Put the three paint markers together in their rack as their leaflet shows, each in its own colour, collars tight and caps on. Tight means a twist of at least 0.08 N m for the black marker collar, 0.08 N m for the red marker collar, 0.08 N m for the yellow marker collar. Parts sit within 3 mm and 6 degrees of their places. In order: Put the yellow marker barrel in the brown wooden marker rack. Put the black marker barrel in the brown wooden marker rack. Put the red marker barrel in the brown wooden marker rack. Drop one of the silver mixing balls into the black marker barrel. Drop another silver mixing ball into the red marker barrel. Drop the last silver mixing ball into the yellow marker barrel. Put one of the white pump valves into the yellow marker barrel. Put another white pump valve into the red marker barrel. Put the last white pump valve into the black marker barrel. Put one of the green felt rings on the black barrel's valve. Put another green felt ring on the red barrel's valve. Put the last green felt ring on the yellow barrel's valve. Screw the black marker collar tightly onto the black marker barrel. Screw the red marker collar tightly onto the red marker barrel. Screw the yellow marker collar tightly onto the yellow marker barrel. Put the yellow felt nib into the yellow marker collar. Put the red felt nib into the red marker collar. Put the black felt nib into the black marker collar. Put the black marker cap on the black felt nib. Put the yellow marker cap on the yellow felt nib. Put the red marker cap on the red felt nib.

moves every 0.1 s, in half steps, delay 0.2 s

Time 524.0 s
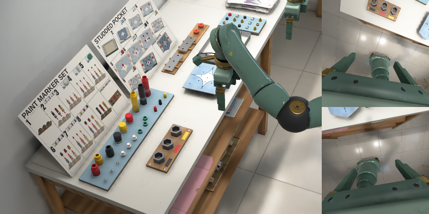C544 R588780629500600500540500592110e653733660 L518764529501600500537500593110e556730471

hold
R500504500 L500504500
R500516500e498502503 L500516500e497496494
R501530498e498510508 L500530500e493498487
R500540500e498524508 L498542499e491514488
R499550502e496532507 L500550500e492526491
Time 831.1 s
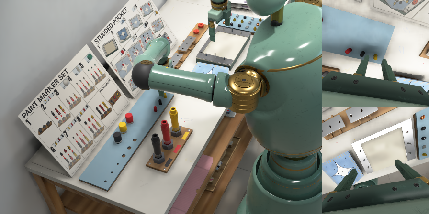C544 R524813678500600500558500582110e592758703 L462837618500600499544501590032e455756551

hold
L500500500500500500495
hold
hold
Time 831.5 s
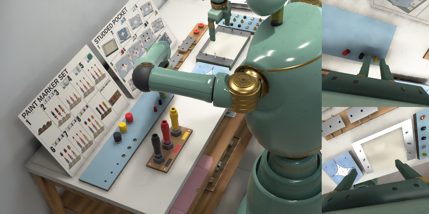C544 R524813678500600500558500582110e592758703 L462839618500600499544501590022e455757551

L502498501500500500478
hold
hold
L501500498
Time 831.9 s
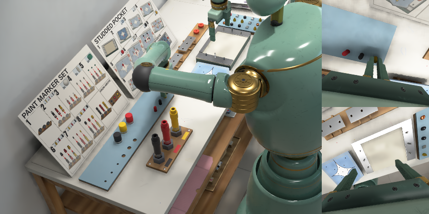C544 R524813678500600500558500582110e592758703 L462839618500600499544501590010e455757552

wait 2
L501492498
L501482498
L500470500
L500460500
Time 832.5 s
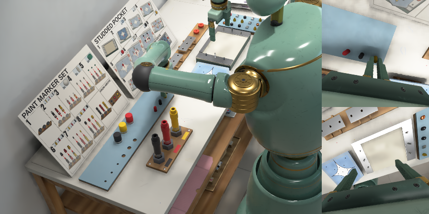C544 R524813678500600500558500582110e592758703 L462838618500600499544501590011e455756551

L500446500
L501434498
L503424499
L503418499
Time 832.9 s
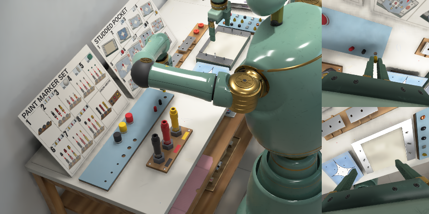C544 R524813678500600500558500582110e592758703 L461826618500600499544501590011e455749549

L501416494
L503416486
L506424469
L511438451
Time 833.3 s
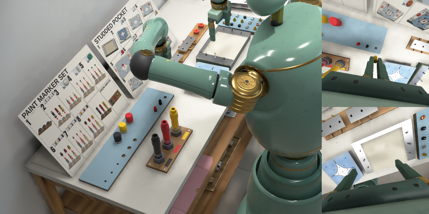C544 R524813678500600500558500582110e592758703 L462808617500600499544500590011e457738546

L515456433
L518476420
L518490416
L516498415
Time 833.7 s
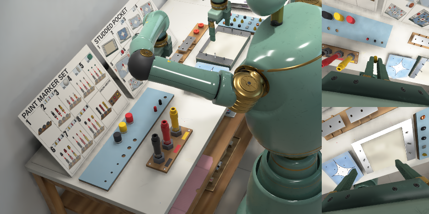C544 R524813678500600500558500582110e592758703 L465798603500600500544500590011e457731532

L518500416
L519502414
L519500414
L519502419
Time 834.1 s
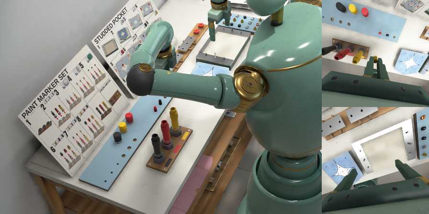C544 R524813678500600500558500582110e592758703 L468797585500600500544500590011e457732514

L515508428
L512514442
L508522465
L504526484
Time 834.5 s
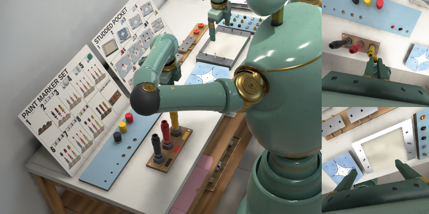C544 R524813678500600500558500582110e593758703 L472799569500600500544500590011e460736498

L501522494
L501516498
hold
hold
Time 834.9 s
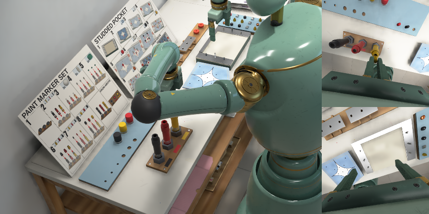C544 R524813678500600500558500582110e592758703 L472804567500600499544501590011e460738497

hold
L501500498
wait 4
L500500500
L500504500
L500506500
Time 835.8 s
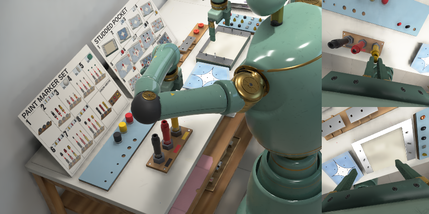C544 R524813678500600500558500582110e592758703 L472804567500600499544501590011e460739497

L500506500
L500504500
L501504498
L503504499
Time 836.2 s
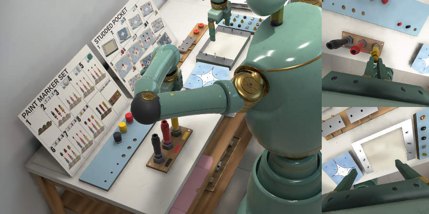C544 R524813678500600500558500582110e592758703 L472806567500600499544501590011e460739497

L503504499
L500504500
L500504500
L501504498
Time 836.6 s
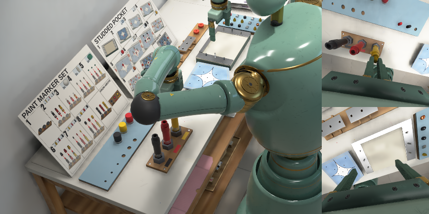C544 R524813678500600500558500582110e592758703 L472807567500600499544501590011e459740497

L501504498
hold
hold
hold
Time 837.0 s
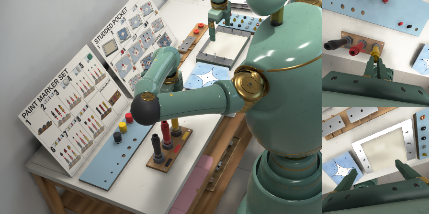C544 R524813678500600500558500582110e592758703 L472808567500600499544501590011e459740497

L502502501
L502506501
L500508500
L500508500
L501508498
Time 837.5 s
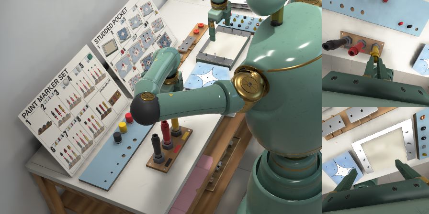C544 R524813678500600500558500582110e592758703 L472809567500600499544501590011e459741498

L501508498
L501508498
L501510498
L501512498
hold
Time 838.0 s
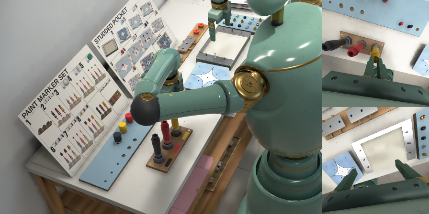C544 R524813678500600500558500582110e592758702 L472809568500600499544501590011e459741498

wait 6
L501510498
L501506498
L501502498
L502498497
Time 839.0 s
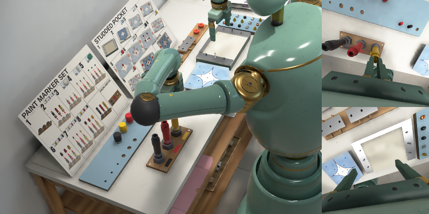C544 R524813678500600500558500582110e592758703 L472809568500600499544501590011e459741498

L501496498
L501496498
L501496498
L500496500
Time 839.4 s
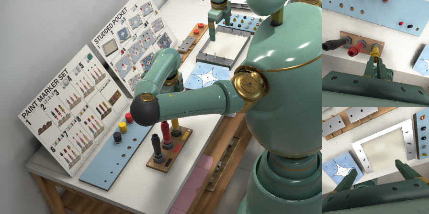C544 R524813678500600500558500582110e592758703 L472809567500600499544501590011e459741497

L500496500
hold
hold
hold
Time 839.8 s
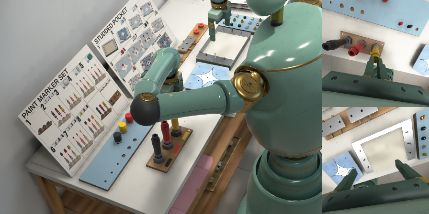C544 R524813678500600500558500582110e592758703 L472808567500600499544501590011e459741497

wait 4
L501502498
L501504498
L500504500
L500502500
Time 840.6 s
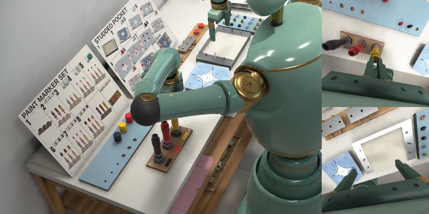C544 R524813678500600500558500582110e592758703 L472809567500600499544501590011e459741497

L500502500
hold
L501502498
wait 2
L500502500500500500514
L500502500500500500511
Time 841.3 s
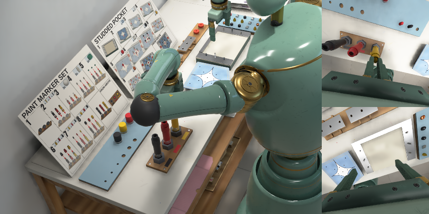C544 R524813678500600500558500582110e592758703 L472809567500600499544501590011e459741497

hold
hold
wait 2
L501492498
L501482498
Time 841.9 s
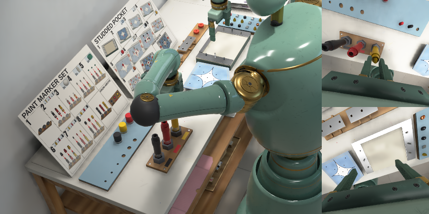C544 R524813678500600500558500582110e592758703 L472810567500600499544501590022e459741498

L502470501
L496464507
L482472529
L469484551
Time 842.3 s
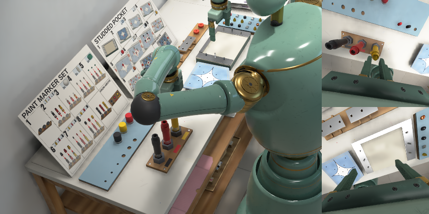C544 R524813678500600500558500582110e592758703 L472804568500600499544501590022e460739497

L460494567
L453500575
L451504578
L451508578
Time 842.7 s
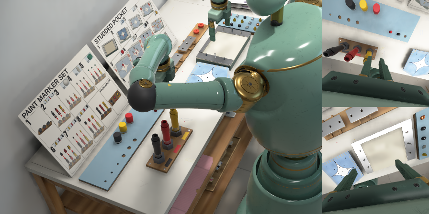C544 R524813678500600500558499582110e592758703 L463802582501600499544501590022e456736511

L456528569
L462550559
L477570537
L490582517
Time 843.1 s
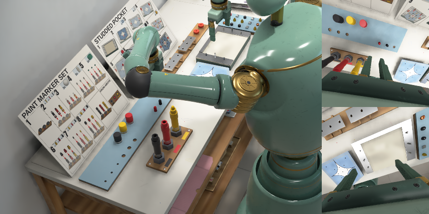C544 R524813678500600500558499582110e592758703 L453808597501600498544501590022e454740526

L497582505
L499574502
L501562498
L502550497
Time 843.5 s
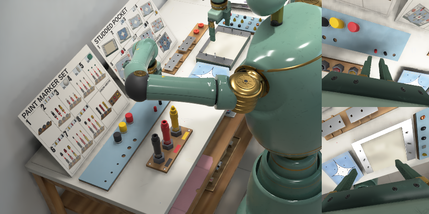C544 R524813678500600500558500582110e592758703 L452826600501600499544501590022e452749531

L499532497
L499520497
hold
hold
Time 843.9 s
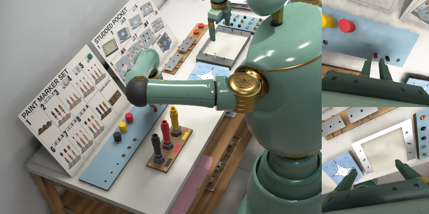C544 R524813678500600500558500582110e592758703 L452834599501600499544501590022e451754531

hold
L502500501
hold
hold
hold
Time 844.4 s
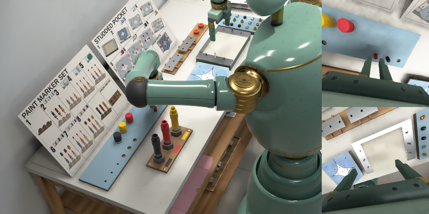C544 R524813678500600500558500582110e592758703 L452834599500600499544501590022e451755531

hold
L500502500
L500508500
L500516500
L500520500
L500516500
